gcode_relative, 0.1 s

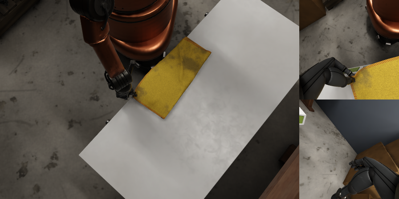R 427 -169 709, -1 0 -100, 100 0 -1, 81, tips 13 -10 103, 18 89 104, 3 90 105, -11 90 102. L 388 363 470, -35 50 -79, -47 64 61, 0, tips 8 -34 104, 14 -42 105, 6 -38 53, -9 -36 46. Camera 595 685 1678, -18 -20 -96, -66 75 -3

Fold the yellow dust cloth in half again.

T1 G91 G1 X0.0 Y0.1 Z0.0
T2 G91 G1 X0.1 Y0.1 Z0.8 A0.0 B0.0 C0.0 S0.2
